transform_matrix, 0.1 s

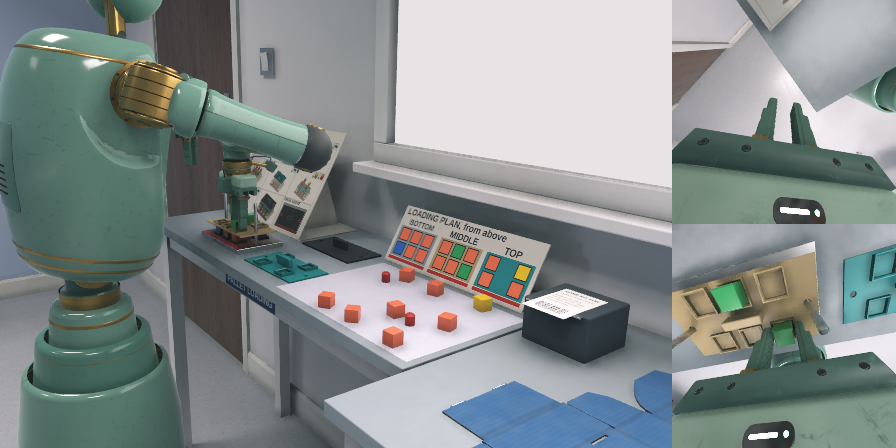R 354 -16 64, -1 0 -100, 0 -100 0, 31. L 403 400 156, 1 0 -100, -77 -64 -1, 20. Base. Camera -283 -1366 441, 55 80 -25, 83 -56 0
right matrix: 1.000 0.004 -0.008 0.354 0.004 -1.000 0.000 -0.016 -0.008 0.000 -1.000 0.064; gripper: 0.031
left matrix: 0.643 -0.765 0.010 0.403 -0.765 -0.643 -0.003 0.400 0.009 -0.006 -1.000 0.156; gripper: 0.020
base: 0.000 0.000 0.000

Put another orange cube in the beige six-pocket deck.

right matrix: 1.000 0.004 -0.007 0.354 0.004 -1.000 0.000 -0.016 -0.007 0.000 -1.000 0.075
left matrix: 0.643 -0.765 0.011 0.402 -0.765 -0.643 -0.002 0.400 0.009 -0.007 -1.000 0.156
